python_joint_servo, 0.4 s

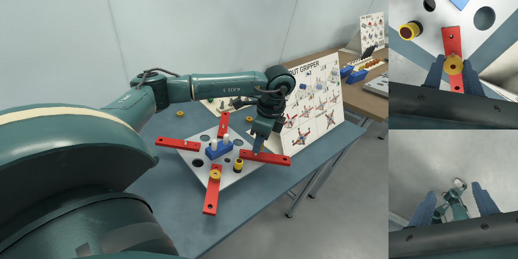R joints 98 97 -94 124 -89 93 -110, 310 -421 167, 0 0 -100, -68 -73 0, 60. L joints 72 47 -71 92 -102 96 151, 500 255 115, 0 0 -100, 95 32 0, 30. Torso joints 406. Base. Head 50 40. Camera 84 65 524, 49 59 -64, 76 -64 0
right.servo_j([1.706, 1.690, -1.646, 2.163, -1.555, 1.627, -1.922])
right.gripper.move(0.060)
left.servo_j([1.255, 0.818, -1.243, 1.604, -1.781, 1.675, 2.633])
left.gripper.move(0.030)
torso.move(0.406)
base.move(0.000, 0.000, 0.000)
head.move(0.871, 0.699)

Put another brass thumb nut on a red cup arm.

left.servo_j([1.247, 0.820, -1.245, 1.605, -1.787, 1.665, 2.631])
left.gripper.move(0.000)
